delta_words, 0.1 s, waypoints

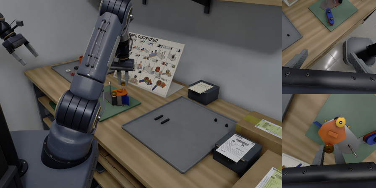R -89 495 1043, 0 100 0, -99 0 12, 23. L -548 381 1078, 57 82 -4, -7 0 -100, 110. Base. Camera 607, 0 47 88, 100 0 0

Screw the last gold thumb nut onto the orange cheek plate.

R left 1 down 3 tipaway 0 close 11 L right 1 B500500500
